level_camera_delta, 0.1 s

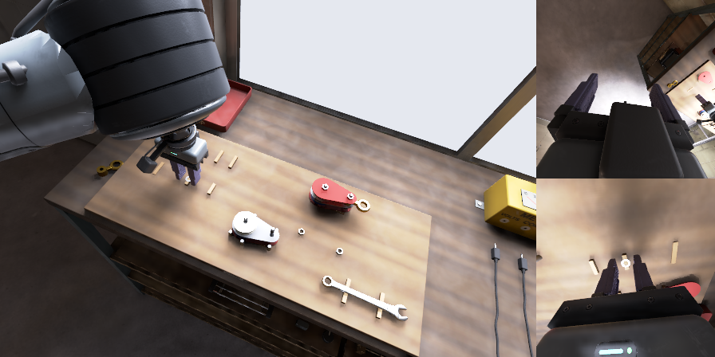R -136 590 412, 0 100 0, -93 0 38, 28. L -654 283 581, 0 100 0, 100 0 5, 94. Camera 632, 7 82 57, 100 -9 0

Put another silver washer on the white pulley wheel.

R500508500499500500500 L500500500
